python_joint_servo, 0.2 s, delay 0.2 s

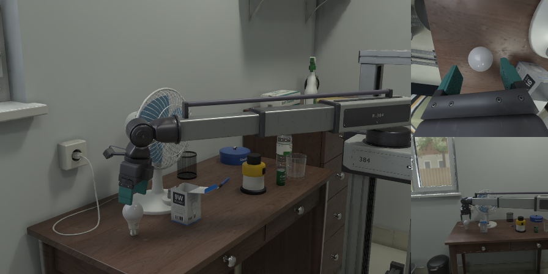R joints 32 237 226 -6 -83 40, 792 -485 888, 5 -15 -99, -95 -31 0, 76. Torso joints 599. Camera 1605 379 1331, -78 -58 -23, -60 80 0
arm.servo_j([0.558, 0.237, 0.226, -0.103, -1.448, 0.700])
arm.gripper.move(0.076)
torso.move(0.599)

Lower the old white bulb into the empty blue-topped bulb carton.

torso.move(0.586)
